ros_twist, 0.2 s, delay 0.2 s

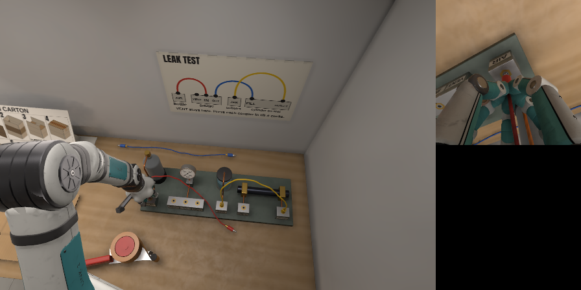R 469 199 112, 12 6 -99, 91 40 13, 2, tips 0 -10 143, 9 -4 144, 6 7 143, -5 7 143, -10 -3 144. Base. Camera 235 -199 1069, 49 19 -85, 37 -93 0

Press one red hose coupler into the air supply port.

twist: {linear: {x: 0.000, y: -0.002, z: -0.013}, angular: {x: 0.00, y: 0.00, z: 0.00}}
gripper: {position: 0.024}
thumb: {thumb_x: 0.000, thumb_y: 0.000, thumb_z: 0.000}
index: {index_x: 0.000, index_y: 0.000, index_z: 0.000}
middle: {middle_x: 0.000, middle_y: 0.000, middle_z: 0.000}
ring: {ring_x: 0.000, ring_y: 0.000, ring_z: 0.000}
little: {little_x: 0.000, little_y: 0.000, little_z: 0.000}
cmd_vel: {linear: {x: 0.000, y: 0.000}, angular: {z: 0.00}}
